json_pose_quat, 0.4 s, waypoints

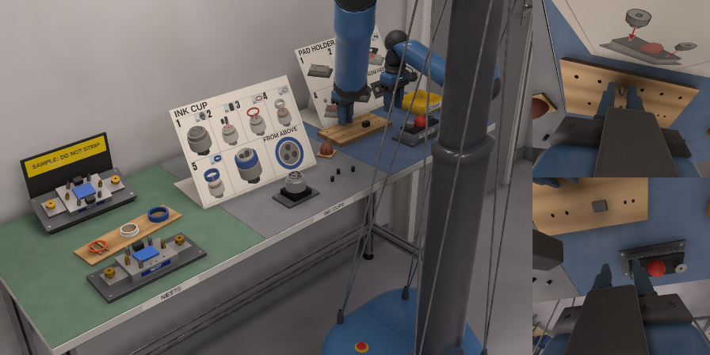R 290 -197 117, 0 0 -100, 0 -100 0, 40. L 443 -126 38, 0 0 -100, 0 -100 0, 24. Base. Camera -967 1314 968, 69 -53 -50, -63 -78 -5
{"right": {"position": [0.290, -0.197, 0.117], "rotation": [0.001, 1.000, -0.001, -0.002], "gripper": 0.040}, "left": {"position": [0.443, -0.126, 0.038], "rotation": [0.001, 1.000, 0.000, -0.001], "gripper": 0.024}, "base": [0.000, 0.000, 0.000]}

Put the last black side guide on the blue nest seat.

{"left": {"position": [0.444, -0.126, 0.033], "rotation": [0.002, 1.000, 0.001, 0.000]}}
